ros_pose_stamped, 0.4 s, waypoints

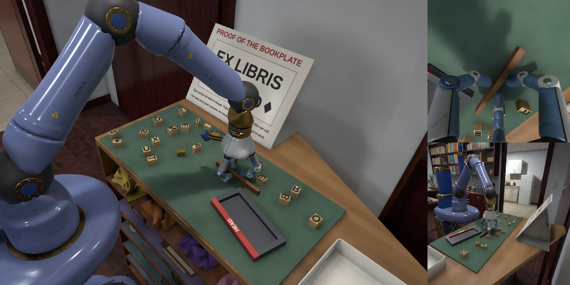R 527 -111 18, 0 0 -100, 100 8 0, 27, tips 0 -22 133, 19 11 133, -19 11 133. Base. Camera 55 -555 642, 51 59 -62, 77 -64 4
pose: {position: {x: 0.5275, y: -0.1111, z: 0.0184}, orientation: {x: -0.680, y: -0.733, z: 0.002, w: 0.001}}
gripper: {position: 0.0275}
thumb: {thumb_x: 0.0000, thumb_y: -0.0218, thumb_z: 0.1327}
index: {index_x: 0.0187, index_y: 0.0110, index_z: 0.1327}
middle: {middle_x: -0.0188, middle_y: 0.0109, middle_z: 0.1327}
base: {forward: 0.0000, left: 0.0000, turn_left: 0.000}

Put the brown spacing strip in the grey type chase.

pose: {position: {x: 0.5275, y: -0.1111, z: 0.0144}, orientation: {x: -0.680, y: -0.733, z: 0.001, w: 0.000}}
gripper: {position: 0.0129}
thumb: {thumb_x: 0.0000, thumb_y: -0.0149, thumb_z: 0.1327}
index: {index_x: 0.0110, index_y: 0.0070, index_z: 0.1328}
middle: {middle_x: -0.0112, middle_y: 0.0069, middle_z: 0.1328}
base: {forward: 0.0000, left: 0.0003, turn_left: 0.000}
